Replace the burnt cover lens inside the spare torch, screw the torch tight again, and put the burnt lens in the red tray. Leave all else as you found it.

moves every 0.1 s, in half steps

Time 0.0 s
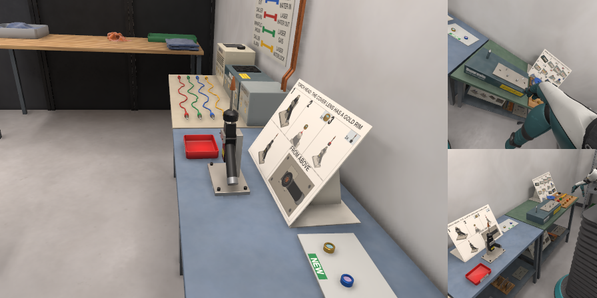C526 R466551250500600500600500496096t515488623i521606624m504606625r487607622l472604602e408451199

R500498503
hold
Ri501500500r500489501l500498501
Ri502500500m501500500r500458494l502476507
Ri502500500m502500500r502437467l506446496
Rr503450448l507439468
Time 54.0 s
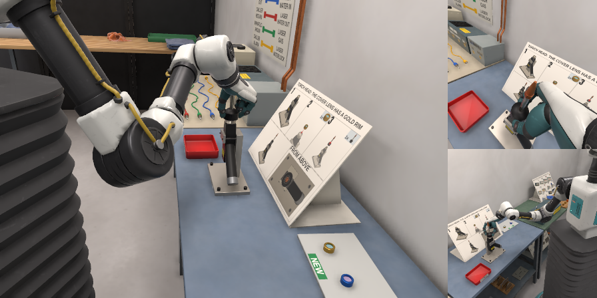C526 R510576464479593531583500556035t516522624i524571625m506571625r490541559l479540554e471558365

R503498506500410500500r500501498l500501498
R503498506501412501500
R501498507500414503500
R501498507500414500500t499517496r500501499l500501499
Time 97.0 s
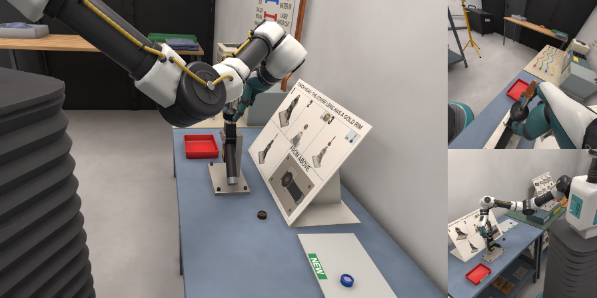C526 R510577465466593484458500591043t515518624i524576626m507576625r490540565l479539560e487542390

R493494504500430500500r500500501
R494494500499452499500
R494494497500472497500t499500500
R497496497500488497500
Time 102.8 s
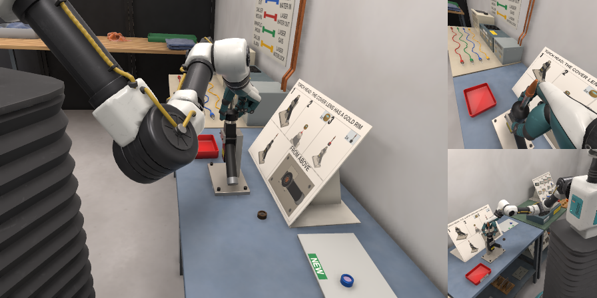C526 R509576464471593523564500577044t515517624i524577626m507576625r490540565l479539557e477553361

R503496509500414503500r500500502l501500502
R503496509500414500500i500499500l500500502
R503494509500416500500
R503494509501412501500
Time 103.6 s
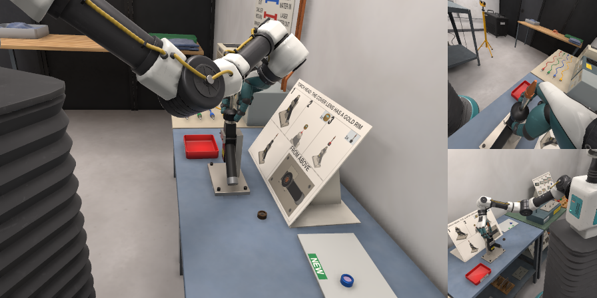C526 R510577465468593480446500584044t515517624i524576626m507576625r490540566l479539559e486541396

R496494501500452500500
R497492500499472499500
hold
hold
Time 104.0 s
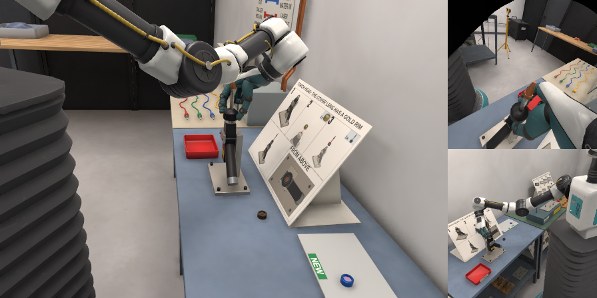C526 R510576465472593474432500573044t515517625i524576626m507576625r490540566l479539559e485536408

R496498499500500500500
hold
hold
R497494497t500505500i500494500m500495500
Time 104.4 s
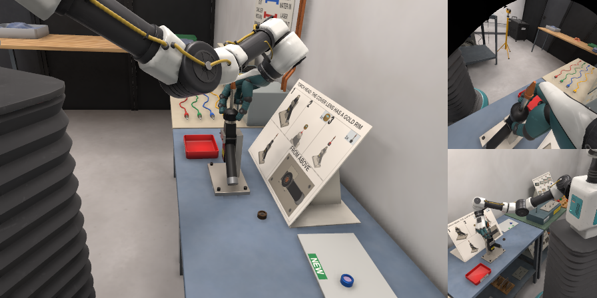C526 R510576465472592474432500573043t515517625i524575626m507576625r490540566l479539559e485536408

R497494497500504500500
R497496497500506500500t500505500i500494500m500495500
R497496497500508500500t500499499i500499499m500495500
R497496497501516499500t501502499i500497499m500499500
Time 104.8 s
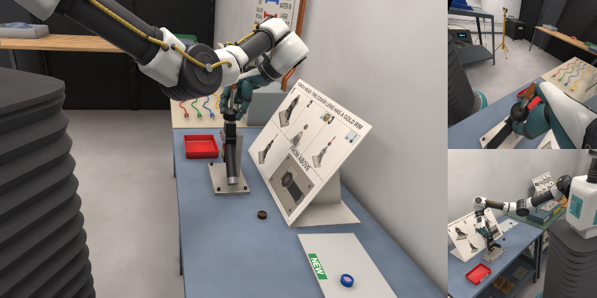C526 R510576465471592475435500576038t514519624i524571626m507571626r490540566l479539559e485537406

R499498496501530499500t502512498i499493499m499496499r500500499l500500499
R500498492499556499500t503523495i499489498m499493497r500500497l500500497
R502496490500580500500t503528493i498486497m499489496l501500497
R500496489500592500500m500489496r500500497
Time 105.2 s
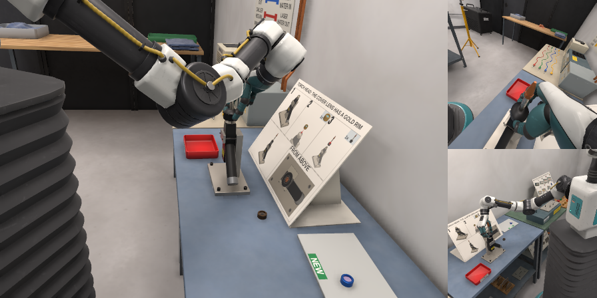C526 R510576465464593490474501597034t514522624i524571626m506571625r490540563l479539557e487542388

R499496490500594500500i498484496m500488496r500500497l501501498
R496496490500592500500l500500498
R494496491501588501500r500500497l500500498
R492496491503588500500t504524493r500500497l500500498
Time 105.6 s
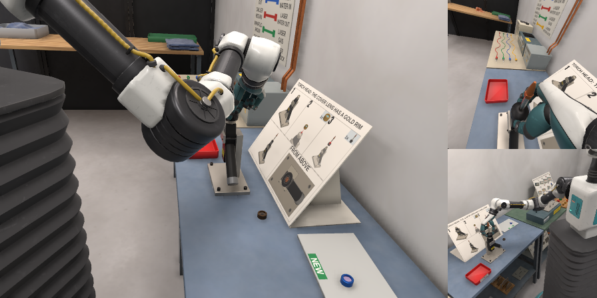C526 R510576464465593514539501592034t513523624i525571626m506571625r490540560l479539554e487545364

R492496491501588499500
R490498493500586500500t505524493r500501497l500501498
R492498494500588500500
R490498496500590500500
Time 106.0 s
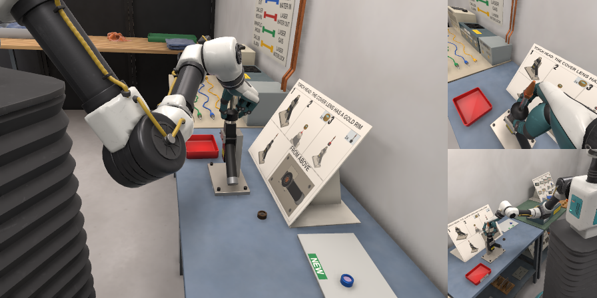C526 R510576464480592533586500552034t515523624i525571626m506571625r491541557l479540552e472557363

R489498497499592499500i497483495r499501499l500501499
R489498497499598499500
R490498498497602500500
R489498500497604500500r500502499
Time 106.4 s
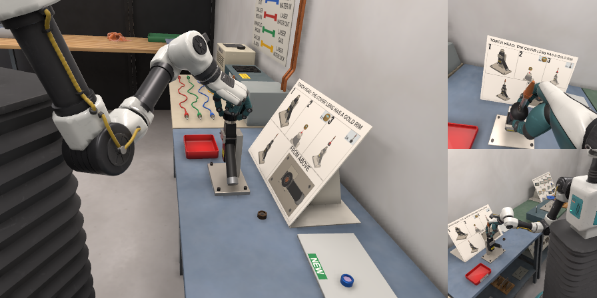C526 R509576464506592538599501483033t516522624i524571626m506570625r490542556l478541551e447568385

R489498500497608500500
R489496503497608500500
R489496503497600500500t501526493i498485496
R491496503500578500500
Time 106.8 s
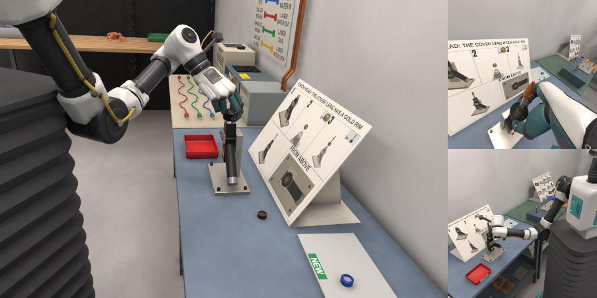C526 R508576464529593523562500421033t516522624i524570626m506569625r490543556l478541551e439563408

R493494501500550500500
R496494499500526500500
hold
hold
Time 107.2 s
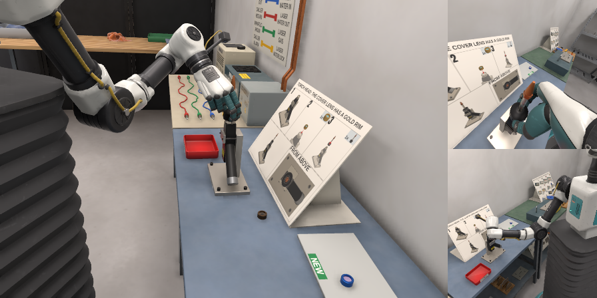C526 R508576464533593518547500412033t516521624i524570626m506569625r490543556l478541551e440559415

R496494499500498500500t501523494i498487497m500492497
R497494500500494500500t500510498i499495499m500496499
R497494500500478500500t500499500i500501500m500501500
R497496497500460500500t500497500i500503500m500503500
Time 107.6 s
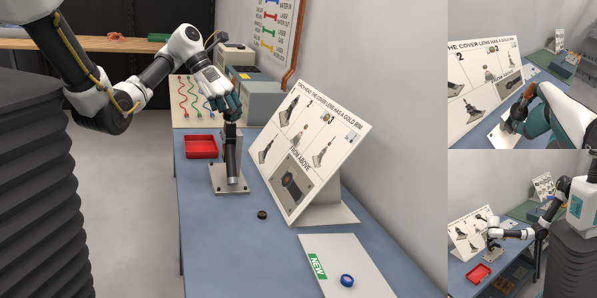C526 R508576464531593521556501417036t516520624i524572626m506571625r490543556l478541551e440560413

R500496497500436500500t500495500i500504500m500504500
R504498496500414500500
R507498496501398499500m500502500
R507496496501390499500i500501500
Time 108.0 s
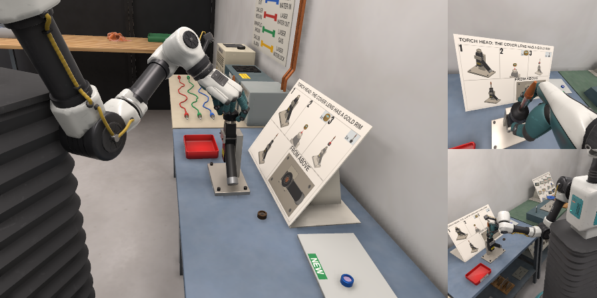C526 R509576464511593535595501467044t516516624i524575626m506574625r490543556l478541551e440567397

R506494497501394499500t500501500m500501500r500500503l501498503
R504496499501400499500r500498506l500498505
R503496500500404500500r500496505l500499504
R503496503500408500500t499501500r500498505l500500502
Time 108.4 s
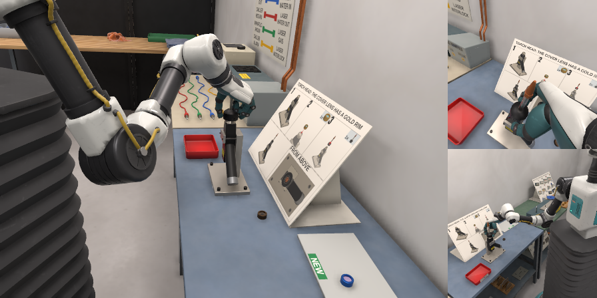C526 R509576464486593534592500538044t516517624i524576626m506575625r490540561l478540555e459565373

R504496504501410501500r500501503l500500502
R503496506501412501500r500501503
R503496506500412503500r500500502l500500502
R503496506500414503500
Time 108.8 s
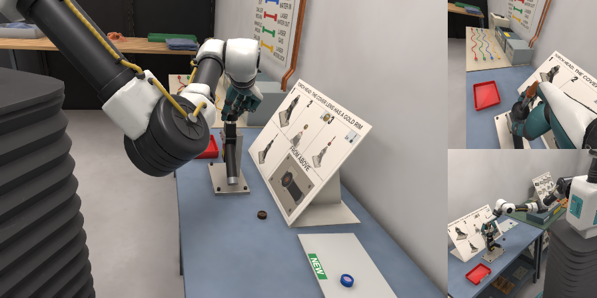C526 R510576464468593518551501586043t515518624i524576626m506576625r490541565l478539558e481549361

R503496506501416501500r500499501l501500502
R501496507501416501500
R501494507500414500500
R500494508500408500500
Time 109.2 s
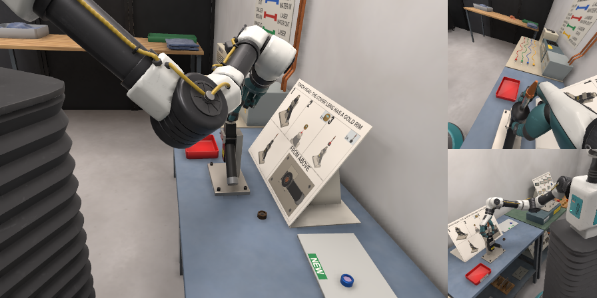C526 R510576464463593496491501600043t515518624i524576626m506576625r490540566l479539559e488544374

R498494510500402500500
R494496508501412501500
R493496504500428500500
R494496500499452499500
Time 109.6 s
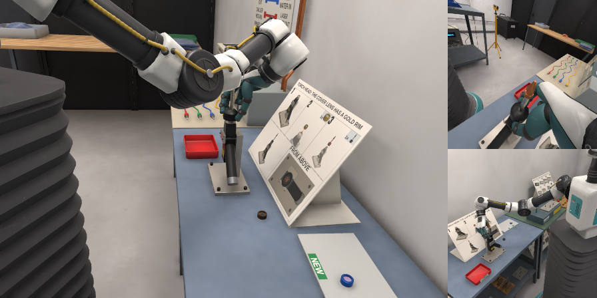C526 R510576465470593477438499578043t515518624i524576626m506575625r490540566l479539559e486539401

R496494499499472499500
hold
hold
hold
